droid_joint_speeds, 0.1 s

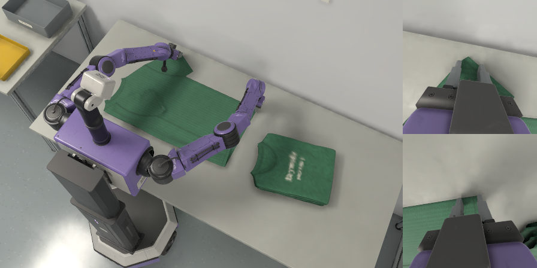R joints 97 37 54 50 -44 -74 27, 665 -392 820, 14 0 -99, 0 -100 0, 34. L joints 97 -1 33 44 -65 -34 61, 775 108 824, 64 0 -77, 0 -100 0, 39. Torso joints 697. Base. Camera -385 -652 2582, 40 21 -89, 47 -88 1

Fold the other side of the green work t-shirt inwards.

[-0.01, -0.01, 0.00, -0.03, 0.01, 0.00, -0.01, 0.64, -0.02, 0.00, 0.01, -0.03, 0.01, -0.01, -0.02, 0.58, 0.000, 0.000, 0.000, 0.00]
